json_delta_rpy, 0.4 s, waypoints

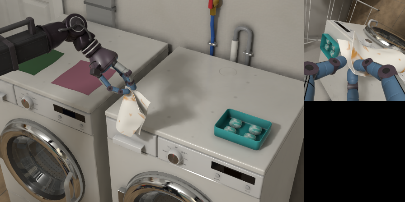R 273 -710 1047, -37 -58 -73, 63 42 -65, 11, tips 0 -23 146, 8 3 145, -8 1 145. Camera -920 -501 1867, 79 -19 -58, -24 -97 -1

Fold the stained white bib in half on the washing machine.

{"arm": {"position": {"x": 0.4, "y": 0.0, "z": -48.2}, "rotation": {"roll": -0.8, "pitch": 0.5, "yaw": 0.0}, "grip": 0.00, "thumb": {"thumb_x": 0.0, "thumb_y": 0.9, "thumb_z": 0.0}, "index": {"index_x": -5.5, "index_y": -1.6, "index_z": -2.2}, "middle": {"middle_x": 6.2, "middle_y": -0.5, "middle_z": -2.2}}}
